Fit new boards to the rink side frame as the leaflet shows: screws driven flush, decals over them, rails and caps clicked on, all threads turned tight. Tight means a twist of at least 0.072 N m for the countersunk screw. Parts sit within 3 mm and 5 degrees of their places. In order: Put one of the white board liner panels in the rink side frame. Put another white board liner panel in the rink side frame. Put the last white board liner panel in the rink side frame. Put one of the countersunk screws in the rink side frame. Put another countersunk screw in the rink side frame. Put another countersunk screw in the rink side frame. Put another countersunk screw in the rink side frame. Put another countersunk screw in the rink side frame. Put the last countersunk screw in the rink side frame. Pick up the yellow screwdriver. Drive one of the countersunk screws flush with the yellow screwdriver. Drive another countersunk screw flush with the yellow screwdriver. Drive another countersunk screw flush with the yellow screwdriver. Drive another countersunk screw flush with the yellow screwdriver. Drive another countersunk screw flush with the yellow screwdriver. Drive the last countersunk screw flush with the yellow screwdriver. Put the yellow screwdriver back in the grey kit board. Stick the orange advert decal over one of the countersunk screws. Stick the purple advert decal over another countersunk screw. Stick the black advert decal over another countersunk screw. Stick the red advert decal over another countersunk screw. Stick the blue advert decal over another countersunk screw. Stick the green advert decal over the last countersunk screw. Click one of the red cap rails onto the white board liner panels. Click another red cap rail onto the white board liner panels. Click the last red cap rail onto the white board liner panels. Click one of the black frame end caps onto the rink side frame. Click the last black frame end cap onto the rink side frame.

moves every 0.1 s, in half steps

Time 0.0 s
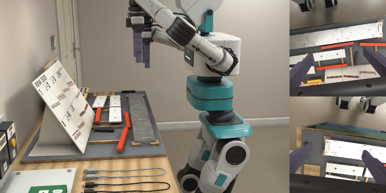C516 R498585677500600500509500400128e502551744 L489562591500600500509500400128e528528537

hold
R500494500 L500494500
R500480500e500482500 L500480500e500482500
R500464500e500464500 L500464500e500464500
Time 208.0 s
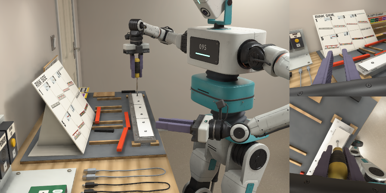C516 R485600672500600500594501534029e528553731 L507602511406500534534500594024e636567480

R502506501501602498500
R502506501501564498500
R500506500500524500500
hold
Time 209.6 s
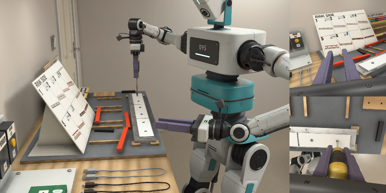C516 R485599671500600500492500600029e526553731 L507602511406500534534500594024e636567479

R501498496500396500500
R502498497498396499500
R502500497498396499500
R501500498500396500500
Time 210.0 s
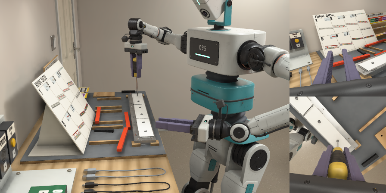C516 R485599671500600500430500572029e525553730 L507602511406500534534500594024e636567479

R504500498500396500500
R504500498500396500500
R503500500500396500500e500508500 Le499500502
R504500501500396500500
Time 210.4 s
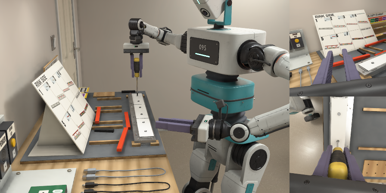C516 R486599670500600500400500492029e525554730 L507602511406500534534500594024e636567479

R504500501500396500500
R503500502500396500500
R502498501500396500500
R502500504500396500500
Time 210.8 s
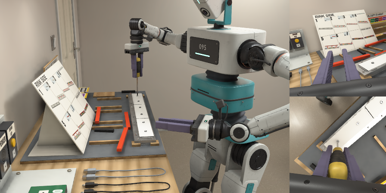C516 R486599671500600500435500424029e526554731 L507602511406500534534500594024e636567480

R502500504500394500500
R500500503500396500500e502504501
R500500503502404501500
R499504502502438501500
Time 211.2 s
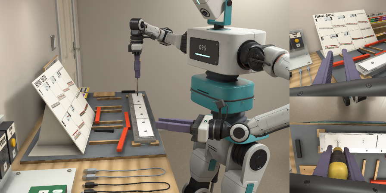C516 R486599672500600500502500400029e527554731 L507602511406500534534500594024e636567479

R500508500500484500500
R501508498500542500500
R500506497500586500500
R500506497501604498500e494504498 Le500498500
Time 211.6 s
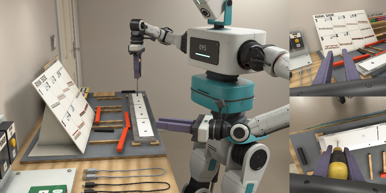C516 R486600671500600500465500406029e527554731 L507602511406500534534500594024e636567479

R500506497498608499500
R498506499498608499500
R497506498498608499500
R497506498500608500500
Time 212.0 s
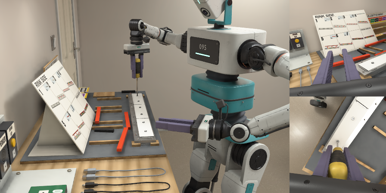C516 R486600671500600500413500451029e526554731 L507602511406500534534500594024e636567479

R497506498500608500500
R497506500500608500500
R497506500500608500500e499504502
R497506500500608500500
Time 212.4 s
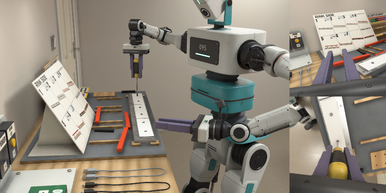C516 R485600671500600500407500538029e525553730 L507602511406500534534500594024e636567479

R496506502500608500500
R498506503499608502500
R498506503499608502500
R498506503500610500500
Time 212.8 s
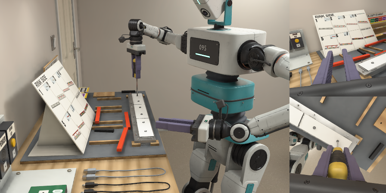C516 R485600671500600500463500593029e526553731 L507602511406500534534500594024e636567479

R498506503500610500500e502504501 Le502500501
R499506504500608500500
R499506504500608500500
R500506503500608500500
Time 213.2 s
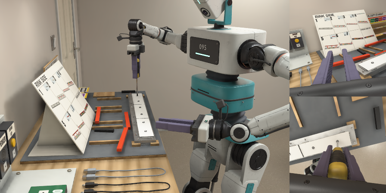C516 R485600672500600500541500591029e526553731 L507602511406500534534500594024e636567480

R500506503500608500500
R502506504500608500500e503502502
R503506502500608500500
R503506502500608500500
